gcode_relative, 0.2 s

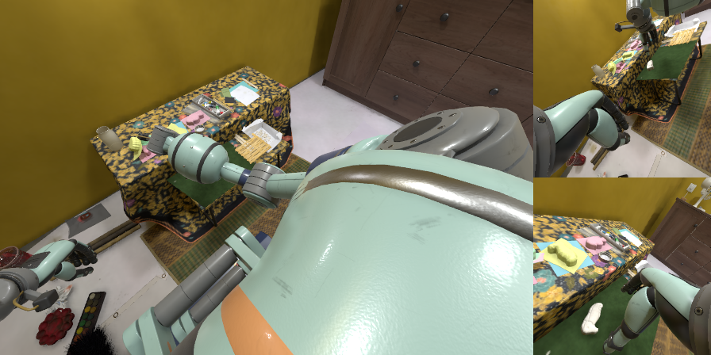R 638 -211 120, 11 4 -99, 31 -95 0, 92, tips 15 -8 124, 21 97 127, 4 102 125, -13 102 122. L 462 181 185, 0 0 -100, -87 50 1, 5, tips 15 -37 124, 21 -57 125, 4 -58 126, -12 -58 122. Camera 94 -47 705, 39 -41 -82, -71 -71 1

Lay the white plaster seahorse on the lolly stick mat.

T1 G91 G1 X-0.1 Y-0.2 Z-13.3 A0.0 B0.0 C0.0 S92.5
T2 G91 G1 X0.1 Y-0.2 Z-13.3 A0.0 B0.0 C0.0 S5.6
